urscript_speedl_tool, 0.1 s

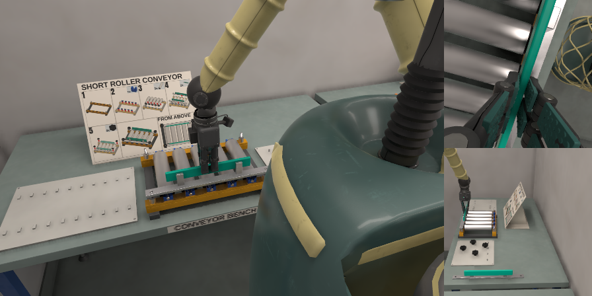R -48 533 693, 1 100 0, 28 0 -96, 10. Base. Camera 659, -1 56 83, 100 2 0

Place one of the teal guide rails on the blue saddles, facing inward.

speedl(in_tool([0.007, -0.007, 0.023, 0.00, 0.00, 0.00]), a=5)
rq_move(254)
set_base([0.000, 0.000, 0.00])
